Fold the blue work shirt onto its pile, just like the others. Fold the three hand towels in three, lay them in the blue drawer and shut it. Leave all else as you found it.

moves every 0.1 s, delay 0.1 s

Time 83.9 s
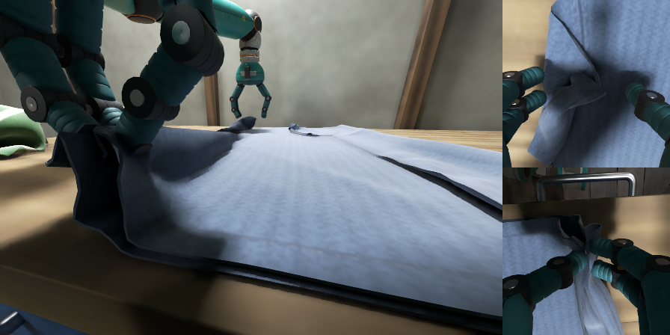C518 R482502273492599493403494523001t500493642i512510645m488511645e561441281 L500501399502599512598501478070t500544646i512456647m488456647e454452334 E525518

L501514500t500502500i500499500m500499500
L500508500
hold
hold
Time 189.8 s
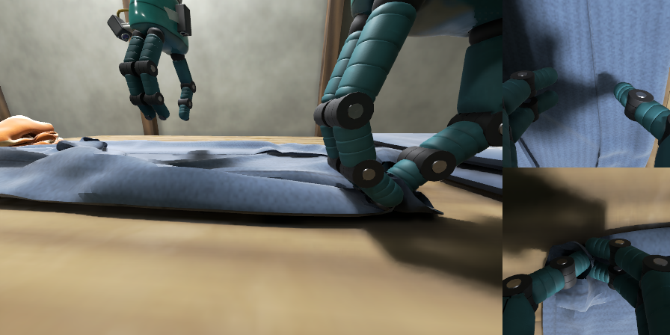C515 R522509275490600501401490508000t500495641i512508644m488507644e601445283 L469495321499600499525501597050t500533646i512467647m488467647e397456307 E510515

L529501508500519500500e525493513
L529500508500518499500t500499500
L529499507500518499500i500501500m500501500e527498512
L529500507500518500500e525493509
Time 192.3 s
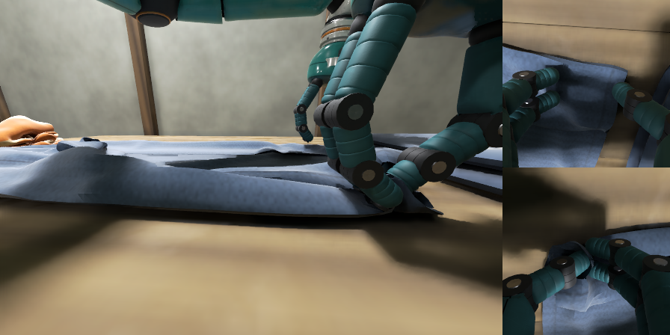C515 R522509275490600501401490508000t500495641i512508644m488507644e601445283 L536505332496600500599504491047t500532646i512468647m488468647e465455317 E510515

L501506499501499499500
L501508499
L500507499
L500504499
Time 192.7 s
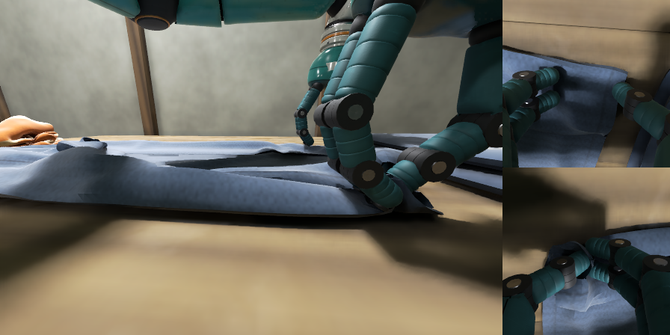C515 R522509275490600501401490508000t500495641i512508644m488507644e601445283 L536507332497600500600503492047t500532646i512468647m488468647e465456317 E510515

hold
hold
L500501500
L500502500
L500503500
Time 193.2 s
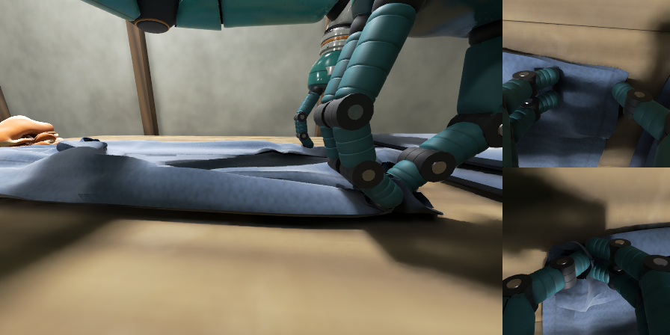C515 R522509275490600501401490508000t500495641i512508644m488507644e601445283 L536509331497600500600503492047t500532646i512468647m488468647e465457317 E510515

L500503500
L500504500
L500504500
Li500501500
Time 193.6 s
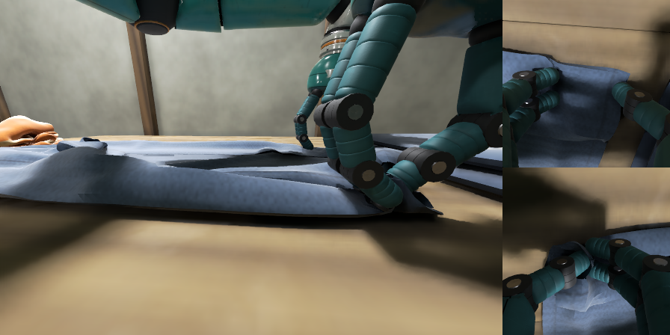C515 R522509275490600501401490508000t500495641i512508644m488507644e601445283 L536510332497600501600503492047t500532645i512468647m488468647e465458318 E510515

hold
Lm500501500
hold
L500504500t500501500
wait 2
Lt500498500i500503500m500503500
L499503500t500493499i500506499m500506499
Lt500484496i500512497m500513497
L498504501t500473491i500520494m500521494
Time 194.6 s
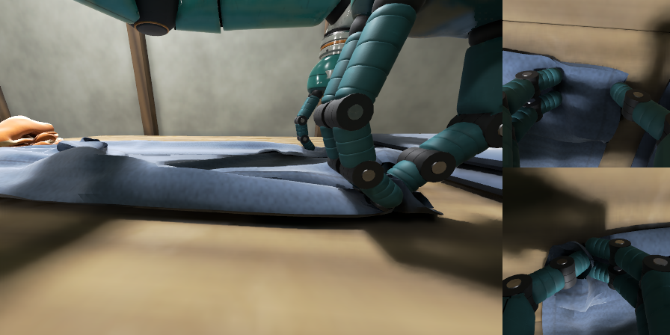C515 R522509275490600501401490508000t500495641i512508644m488507644e601445284 L536510332497600501600503492043t500530645i512471646m488470646e464458318 E510515

L498503501t500471488i500523493m500523493
Lt500481492i500517495m500517495
L499501500t500494500i500509499m500509499
L499502500t500500503i500504501m500503501
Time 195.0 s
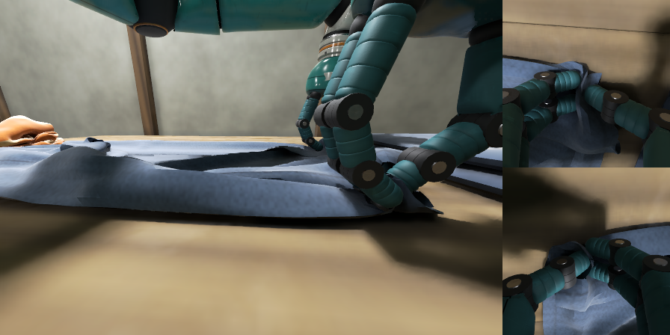C515 R522509275490600501401490508000t500495641i512508644m488507644e601445283 L535511332497600500600503492002t500507638i512488642m488488642e464458318 E510515

L499503500t500502503i500502501m500501501
L498503500t500502502i500501501m500500501
L498503500500500501500t500503502i500500501
L498504501500500502500t500504502i500499501m500498501
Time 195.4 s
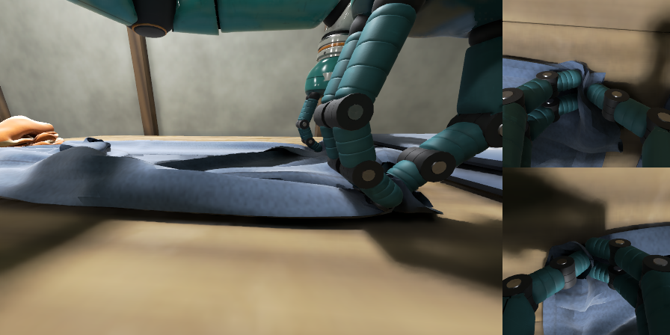C515 R522509275490600501401490508000t500495641i512508644m488507644e601445284 L535511332497600501600503492004t500510641i512488644m488489644e463458318 E510515

Lt500507504i500495502m500494503
L499503500500500502500t500502502i500499501m500498502
L498503500t500495499i500504499m500504500
L498504500500500502500t500485493i500513495m500512495
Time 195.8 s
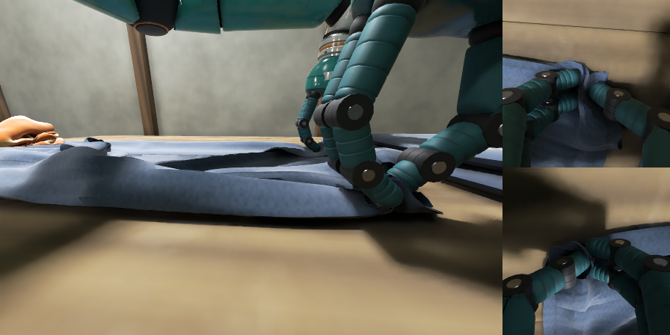C515 R522509275490600501401490508000t500495641i512508644m488507644e601445284 L534510332494600501599506492007t500511643i512487645m488488645e464458318 E510515

Lt500477487i500520491m500519491
L499503500500500502500t500477487i500520491m500519491
hold
L499503500500500502500t500477486
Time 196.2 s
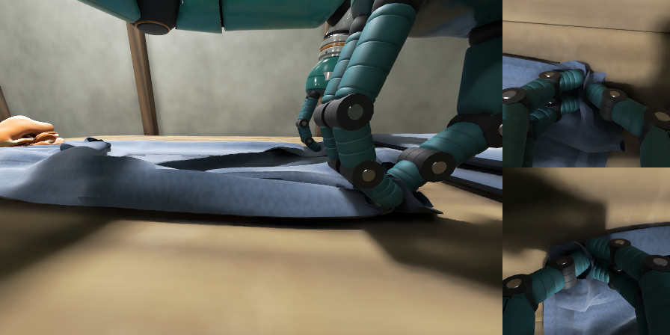C515 R522509275490600501401490508000t500495641i512508644m488507644e601445284 L534511332492600501599508492001t500508642i512490644m488490644e465458317 E510515

L498503501m500519491
hold
hold
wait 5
R501493500 L499496500
